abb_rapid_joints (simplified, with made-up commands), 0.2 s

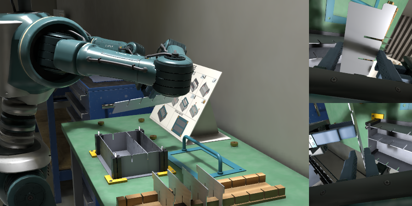R joints 76 54 -78 117 -73 56 53, 400 -65 234, -1 71 -71, 4 -71 -71, 16. L joints 83 37 -92 104 -74 45 57, 442 -15 201, 0 -71 -71, 0 -71 71, 68. Torso joints 481. Base. Camera -262 -1315 529, 46 86 -23, 88 -48 -3
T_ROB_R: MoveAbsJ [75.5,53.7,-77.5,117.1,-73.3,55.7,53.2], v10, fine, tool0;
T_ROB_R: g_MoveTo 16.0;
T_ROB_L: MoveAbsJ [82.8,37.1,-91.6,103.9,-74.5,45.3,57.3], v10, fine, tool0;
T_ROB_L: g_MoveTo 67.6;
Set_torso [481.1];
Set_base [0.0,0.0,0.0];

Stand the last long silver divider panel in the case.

T_ROB_R: MoveAbsJ [74.6,52.1,-78.6,116.9,-75.7,54.2,54.4], v80, fine, tool0;
T_ROB_L: MoveAbsJ [82.8,37.2,-91.5,103.9,-74.2,45.4,57.2], v10, fine, tool0;
T_ROB_L: g_MoveTo 57.7;
Set_base [0.1,0.0,0.0];
